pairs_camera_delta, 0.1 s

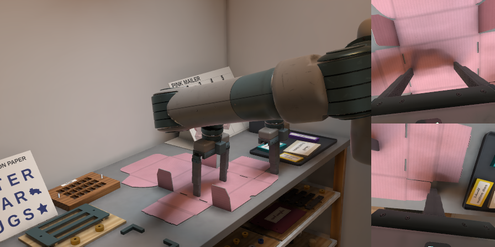R 308 163 1561, 7 94 33, 66 -29 70, 0. L 81 200 1465, -1 94 34, 65 -25 71, 127. Base. Camera 646, -4 -95 -30

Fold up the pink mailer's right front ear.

R: position x=-5 y=-4 z=-6 rotation rx=-0.4 ry=-0.1 rz=+0.1 | L: position x=+1 y=+12 z=+3 rotation rx=+0.1 ry=+0.1 rz=+0.2 grip=+1 | base forward=+0 left=+0 turn_left=+0.0
